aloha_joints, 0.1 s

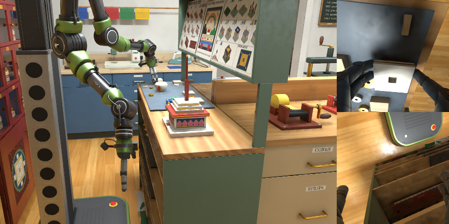R joints 45 -17 75 -32 -45 -103, 229 -387 745, 8 20 -98, 19 96 21, 126, tips 0 -88 137, 12 87 138, -12 87 138. L joints 41 10 74 -29 -52 -116, 454 582 902, 19 0 -98, 0 100 0, 67, tips 0 43 145, 12 -41 147, -12 -41 147. Torso joints 816. Base. Camera 202 -1360 1277, 17 94 -30, 98 -18 1
[0.723, 0.177, 1.287, -0.504, -0.914, -2.022, 0.53, 0.000, 0.043, 0.145, 0.012, -0.041, 0.147, -0.012, -0.041, 0.147, 0.784, -0.289, 1.313, -0.551, -0.792, -1.791, 1.00, 0.000, -0.088, 0.137, 0.012, 0.087, 0.138, -0.012, 0.087, 0.138, 0.816, 0.000, 0.000, 0.000]

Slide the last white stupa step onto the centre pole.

[0.723, 0.177, 1.287, -0.505, -0.913, -2.022, 0.38, 0.000, 0.006, 0.135, 0.012, -0.013, 0.141, -0.012, -0.013, 0.141, 0.783, -0.289, 1.313, -0.553, -0.792, -1.789, 1.00, 0.000, -0.088, 0.137, 0.012, 0.087, 0.138, -0.012, 0.087, 0.138, 0.816, 0.000, 0.000, 0.000]
